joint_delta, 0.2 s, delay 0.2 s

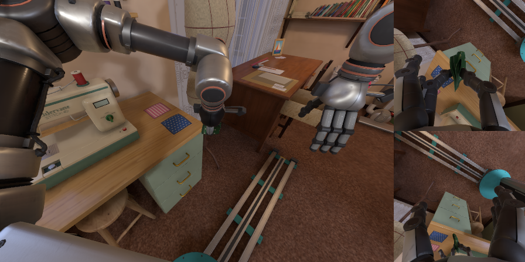R joints 108 51 -83 101 -75 108 53, 477 -263 455, 0 0 -100, -100 0 0, 126, tips 0 -75 145, 23 74 146, 0 74 147, -23 74 147. L joints 125 18 -109 106 -86 72 -94, 510 32 387, 42 1 -91, -91 0 -43, 1, tips 0 7 145, 23 -78 145, 0 -11 148, -23 -78 145. Torso joints 556. Base. Camera 132 14 712, 72 14 -68, 18 -98 0

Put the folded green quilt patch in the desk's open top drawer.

R501500500502501501502500t500499501i500500500m500499500r500500500 L501501501504499499503499t500488494i500500500m500521490r500500500 B590441367
